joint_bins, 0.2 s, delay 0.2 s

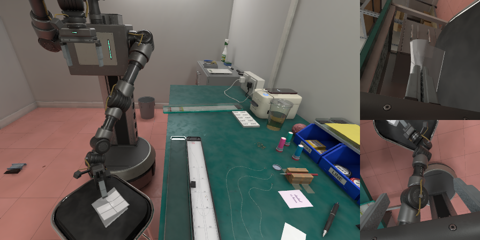R joints 144 -15 -123 87 -40 54 -159, 449 84 1049, 0 0 -100, 0 -100 0, 110. L joints 45 -14 -131 12 -9 -66 -119, 673 150 564, 85 49 -17, -13 -13 -98, 2. Torso joints 615. Camera 1150 433 1182, -88 4 -48, 3 100 3

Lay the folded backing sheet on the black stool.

128 129 128 129 128 127 128 255 136 141 149 164 119 127 132 0 129
